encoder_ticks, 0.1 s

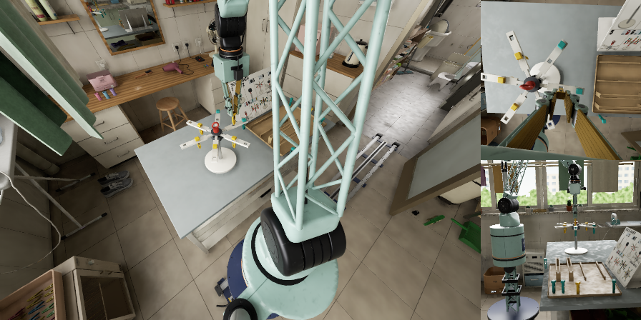R joints 23 20 120 0 40 -17, 587 -232 1173, -1 0 -100, -11 -99 0, 21. Torso joints 221. Base. Camera 39 163 1643, 48 -38 -79, -62 -78 0
2305,2280,3409,2049,2508,1859,21,221,0,0,2048

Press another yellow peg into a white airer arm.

2307,2283,3417,2055,2489,1852,0,221,0,0,2048
